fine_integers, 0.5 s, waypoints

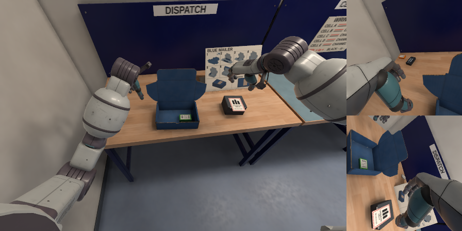R 683 -298 283, 33 -34 -88, 73 69 0, 72, tips 21 12 154, 30 104 155, 6 104 154. L 687 239 196, 18 -17 -97, -67 -74 0, 70, tips 21 -13 153, 30 -103 155, 5 -103 155. Base. Camera 104 5 695, 65 3 -76, 5 -100 0
68342,-29766,28329,10629,24571,-2633,7177,2128,1192,15363,2959,10417,15464,579,10401,15443,68741,23854,19582,28241,-10905,3531,6957,2110,-1322,15336,3017,-10326,15491,546,-10313,15473,0,0,0

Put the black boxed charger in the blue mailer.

68386,-29814,28267,10634,24580,-2640,7186,2126,1222,15365,2954,10441,15464,580,10423,15447,78140,26361,18037,29985,-6520,3630,7777,2102,-801,15338,3020,-10768,15492,542,-10853,15471,6,0,1
